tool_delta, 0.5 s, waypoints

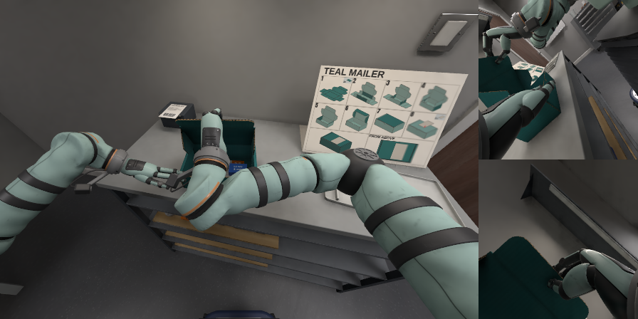R -54 214 334, 6 41 91, 3 -91 41, 0, tips 16 36 103, 24 45 105, 5 45 107. L -231 398 273, 20 98 2, -97 20 -11, 25, tips 47 -87 62, 22 -120 81, 3 -128 86. Base. Head 0 31. Camera 1268, 0 72 70, 100 0 0

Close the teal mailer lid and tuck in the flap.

R502521515514502498500t502522489i493485493m500489494 L498499486500500501498t500500500i500500500m503504505 B500500500 E499500
